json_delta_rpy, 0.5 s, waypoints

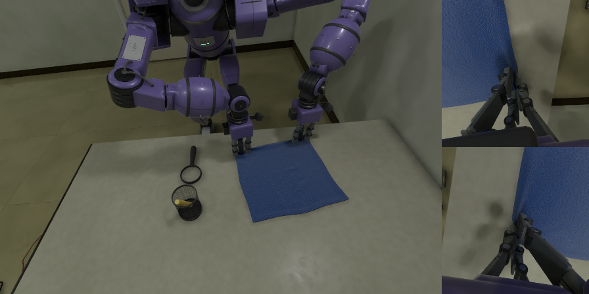R 529 121 21, 1 0 -100, 98 18 1, 0. L 481 367 21, 0 0 -100, -98 -18 0, 2. Camera 1144 109 702, -68 -8 -73, 1 99 -11

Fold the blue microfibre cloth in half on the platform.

{"right": {"position": {"x": -3.2, "y": -1.5, "z": 63.4}, "rotation": {"roll": -0.2, "pitch": 0.1, "yaw": 0.0}, "grip": 0.02}, "left": {"position": {"x": -4.9, "y": 0.8, "z": 62.7}, "rotation": {"roll": 0.0, "pitch": 0.3, "yaw": 0.0}, "grip": 0.04}}
